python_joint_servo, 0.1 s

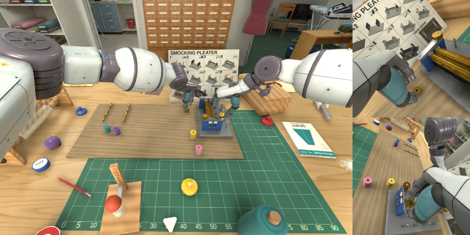R joints 116 55 -104 97 110 -46 -31, 737 -206 130, 0 0 -100, 44 90 0, 16, tips 22 39 153, 35 75 155, 9 75 154. L joints 117 16 -116 74 70 -40 54, 895 -60 60, 0 0 -100, -94 34 0, 30, tips 22 -33 153, 34 -83 155, 9 -84 155. Torso joints 491. Base. Head 0 41. Camera 193 0 584, 75 0 -66, 0 -100 0
right.servo_j([2.023, 0.961, -1.813, 1.701, 1.912, -0.799, -0.543])
right.gripper.move(0.016)
right.move_thumb(0.022, 0.039, 0.153)
right.move_index(0.035, 0.075, 0.155)
right.move_middle(0.009, 0.075, 0.154)
left.servo_j([2.034, 0.281, -2.028, 1.289, 1.230, -0.701, 0.938])
left.gripper.move(0.030)
left.move_thumb(0.022, -0.033, 0.153)
left.move_index(0.034, -0.083, 0.155)
left.move_middle(0.009, -0.084, 0.155)
torso.move(0.491)
base.move(0.000, 0.000, 0.000)
head.move(0.000, 0.722)

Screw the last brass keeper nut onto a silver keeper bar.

right.gripper.move(0.001)
right.move_thumb(0.024, 0.052, 0.149)
right.move_index(0.033, 0.066, 0.152)
right.move_middle(0.009, 0.070, 0.152)
left.servo_j([2.011, 0.277, -2.029, 1.277, 1.210, -0.690, 0.947])
left.move_thumb(0.022, -0.033, 0.154)
head.move(0.000, 0.724)
